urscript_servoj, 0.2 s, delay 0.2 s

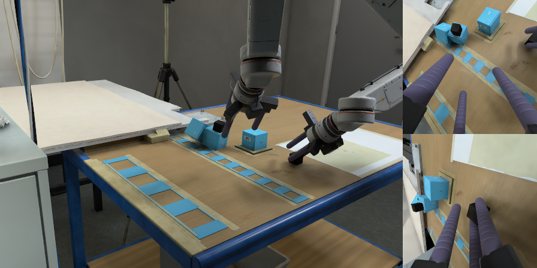R joints 90 43 66 122 4 81 105, 622 -115 31, 71 2 -71, -33 -87 -36, 35. L joints 140 18 24 115 50 14 74, 670 89 148, 57 -30 -76, -63 -75 -18, 88. Torso joints 655. Camera -26 756 435, 74 -59 -32, -61 -79 3
servoj([1.5673, 0.7541, 1.1482, 2.1308, 0.0778, 1.4224, 1.8338]) # right
rq_move(177) # right
servoj([2.4436, 0.3163, 0.4130, 2.0054, 0.8766, 0.2513, 1.2986]) # left
rq_move(62) # left
set_torso([0.655])

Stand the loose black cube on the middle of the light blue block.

servoj([1.6556, 0.7413, 1.2092, 2.0762, 0.2430, 1.4108, 1.7333]) # right
rq_move(198) # right
servoj([2.4430, 0.3179, 0.4135, 2.0066, 0.8751, 0.2527, 1.2984]) # left
